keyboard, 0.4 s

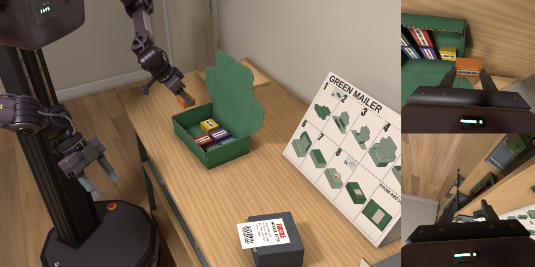R -292 720 773, 51 82 -28, 48 0 88, 60. L -100 739 1224, 44 86 24, -49 0 87, 54. Base. Camera 860, -4 59 81, 100 6 0

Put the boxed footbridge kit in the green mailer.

R> s1 L> d19 f1 s67 x5
